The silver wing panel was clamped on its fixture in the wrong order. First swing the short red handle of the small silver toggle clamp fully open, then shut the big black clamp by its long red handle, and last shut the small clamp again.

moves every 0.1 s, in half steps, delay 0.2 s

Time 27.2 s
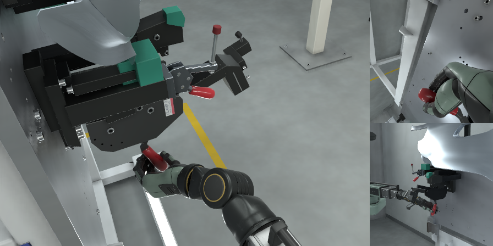C542 R471659392474516595413539470016t515531624i521562625m504562625r487560622e517638329

R503500497502500493500i499484494m500495498
R508500498504500491500t504527488
R512500497504500491500t504525490
R514500499503500489500t504523491
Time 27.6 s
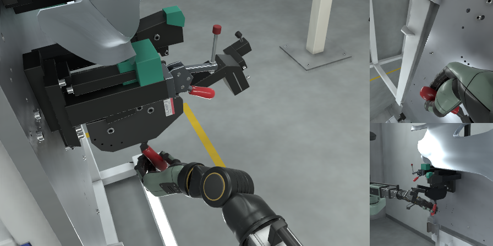C542 R471659392475516596414541471011t515535623i521562625m504560624r487559622e518638330

R518500498503500489500t504521491
R518500500503500489500t504518493i500485495r501495498
R520500497503500489500t504515494i500485495
R518500498t504516494i500485495m500496498r501496499
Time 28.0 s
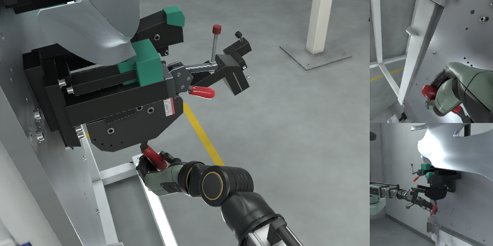C542 R472659393476515596416546472009t514539622i520565625m504561625r487560622e518637330

Rr500497499
Rt503514494
Rr500497499
hold
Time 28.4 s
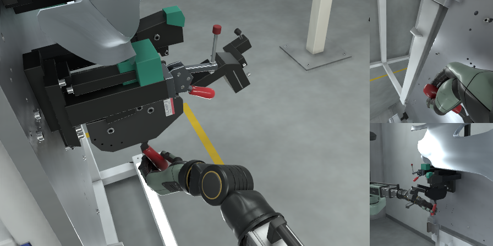C542 R473659394477515596418550473007t513542621i521566626m503562625r487559622e518636330

hold
R516498496501498496500t504514494m501495498
R518498500501498494500
R525498500502498491500
R527498502503498489500
R532496503505500486500
R533496502504500485500
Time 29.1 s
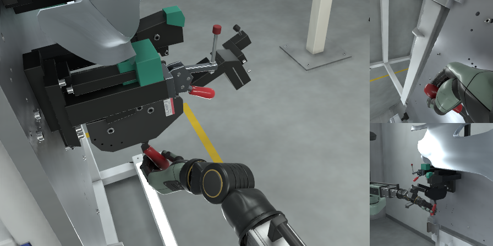C542 R474659394477515596419552473006t513543621i521566625m504562625r487559622e518636331

R533494502504500485500
R535494502504498485500
R535494502506498484500
R535492500506498484500t503510496
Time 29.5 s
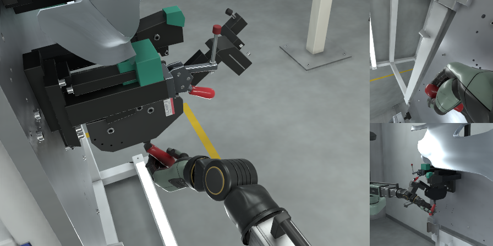C542 R478658396478514597423559474005t513544621i521566625m504561625r487559622e519634331

R533492500504500485500
R531490499504500485500
R528490497503500487500i499487496
R526492496503498489500t503508496m500497498
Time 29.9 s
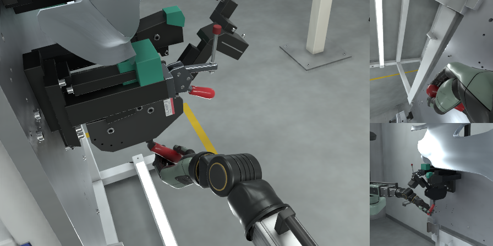C542 R481658397479513597428566476002t514545620i521564625m504561624r487560622e521632332

R521494493t503509496m500495498r501495498
Ri500488497m500496499
Rr501496498
Rt503509497
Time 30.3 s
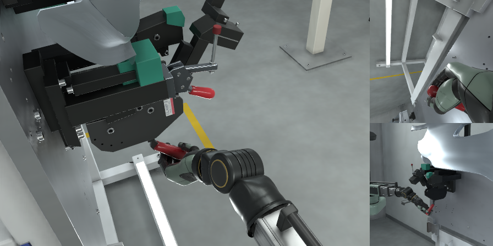C542 R484657398480512597433571478002t514545620i520563625m504561624r487560622e521631332

Rt503508497
Rt503506498i500489497r501497499
R512496491501498498500t502504499i500491498m501497499
R512492491502498493500t502502499i500492498m501498499r500498499
R517486492503498487500t501501499
R517482494504500483500t501500500i501493498m500498499
